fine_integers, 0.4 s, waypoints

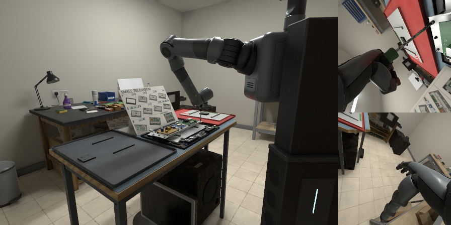R 469 -514 183, 0 0 -100, 98 21 0, 96, tips 17 -26 116, 31 121 114, 6 122 115, -20 122 111. L 595 298 177, 75 64 -14, -62 77 16, 0, tips 23 -35 94, 25 -44 67, 6 -40 66, -13 -38 61. Base. Camera -684 453 370, 98 2 -22, 1 -100 -1
46895,-51418,18313,-19740,-24435,-31,9600,1650,-2642,11587,3075,12084,11382,560,12229,11503,-1955,12189,11127,59452,29765,17749,-4696,16850,6397,0,2268,-3546,9377,2480,-4373,6719,560,-3965,6602,-1308,-3847,6055,0,0,0

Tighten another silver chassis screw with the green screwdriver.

46941,-51440,18294,-19740,-24434,-31,9600,1633,-2977,11407,3029,12052,11436,560,12227,11508,-1995,12169,11135,59452,29645,17656,-4471,16850,6194,0,2267,-3610,9368,2478,-4513,6387,560,-3831,5951,-1308,-4154,5983,-4,4,-4
